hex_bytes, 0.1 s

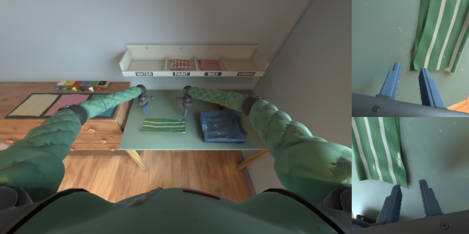R 81 817 657, -10 87 -47, -9 47 88, 30. L -270 815 667, 10 88 -47, -9 -47 -88, 30. Base. Head 0 52. Camera 1620, 0 79 61, 100 0 0

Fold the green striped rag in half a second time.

7E57DA7C77367E97EBBA67E28237C88B57EB813BA8800800800800800
